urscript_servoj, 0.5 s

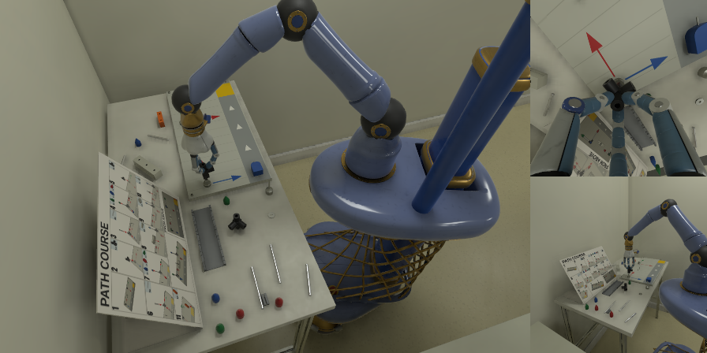R joints 16 41 24 93 -21 51 -124, 561 10 105, -1 -1 -100, -77 64 1, 13, tips 0 -16 146, 12 7 146, -12 6 146. Torso joints 563. Base. Camera 325 683 868, 4 -64 -77, -100 -5 -1
servoj([0.2752, 0.7129, 0.4225, 1.6266, -0.3583, 0.8934, -2.1660])
rq_move(231)
set_thumb([0.000, -0.016, 0.146])
set_index([0.012, 0.007, 0.146])
set_middle([-0.012, 0.006, 0.146])
set_torso([0.563])
set_base([0.000, 0.000, 0.0000])

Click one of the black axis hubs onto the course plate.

servoj([0.2488, 0.6988, 0.3971, 1.6560, -0.3621, 0.8523, -2.0851])
rq_move(255)
set_thumb([0.000, -0.005, 0.141])
set_index([0.001, -0.002, 0.139])
set_middle([-0.002, -0.002, 0.140])
